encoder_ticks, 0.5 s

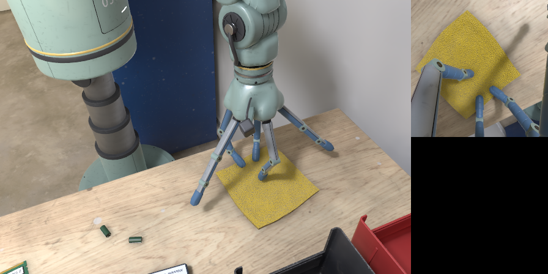R joints 24 28 0 10 -3 16 -159, 593 -257 896, 8 -8 -99, -74 67 -11, 38, tips 0 -26 191, 139 -45 165, 14 20 191, -15 21 191, -136 -44 168. Torso joints 329. Camera 703 -677 1410, -31 63 -71, 92 40 -5
2316,2371,2046,2164,2016,2229,235,38,0,-26,191,139,-45,165,14,20,191,-15,21,191,-136,-44,168,329

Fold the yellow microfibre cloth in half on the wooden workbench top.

2321,2357,2043,2176,2031,2234,215,44,0,-26,191,139,-45,165,17,24,192,-16,23,192,-139,-45,165,329
